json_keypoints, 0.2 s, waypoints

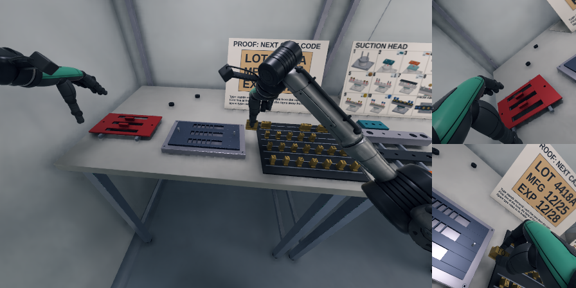R 600 -143 91, -1 0 -100, 99 -17 -1, 1, tips 15 36 125, 16 60 125, 7 45 63, -10 43 56, -22 42 51. L 613 332 150, 23 -4 -97, -96 15 -24, 96, tips 15 12 123, 21 -106 124, 4 -106 125, -13 -107 122, -28 -104 102. Base. Camera 181 -4 372, 74 -4 -67, -5 -100 1
{"right": {"points": [601.2, -142.7, 211.0, 589.5, -141.1, 91.1, 610.6, -144.6, 90.9], "thumb": [15.1, 35.8, 124.7], "index": [15.6, 59.5, 125.2], "middle": [6.6, 44.9, 62.7], "ring": [-10.0, 43.3, 55.7], "little": [-22.0, 42.1, 50.5]}, "left": {"points": [584.4, 336.0, 266.8, 557.0, 340.2, 136.5, 668.3, 322.9, 164.1], "thumb": [15.1, 12.0, 123.1], "index": [21.1, -105.7, 124.2], "middle": [4.0, -106.2, 125.3], "ring": [-12.5, -106.9, 121.5], "little": [-28.1, -104.4, 102.2]}, "base": [0.0, 0.0, 0.000]}

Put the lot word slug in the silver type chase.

{"right": {"points": [655.2, -63.5, 207.2, 644.9, -61.0, 87.3, 664.6, -64.6, 87.2], "thumb": [16.2, 49.7, 120.3], "index": [17.6, 46.7, 120.2], "middle": [6.5, 44.9, 62.7], "ring": [-10.1, 43.5, 55.6], "little": [-21.3, 41.2, 51.0]}, "left": {"points": [584.9, 335.7, 267.5, 556.4, 339.9, 137.4, 668.0, 322.7, 164.1]}, "base": [-0.4, -0.3, 0.000]}
